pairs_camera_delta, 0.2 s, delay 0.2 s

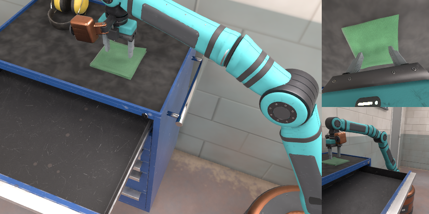R -141 -191 997, -7 63 78, 95 29 -15, 73. Camera 1667, 7 -62 -78

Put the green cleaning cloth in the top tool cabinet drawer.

position x=+0 y=+8 z=+8 rotation rx=-0.1 ry=+0.3 rz=+0.4
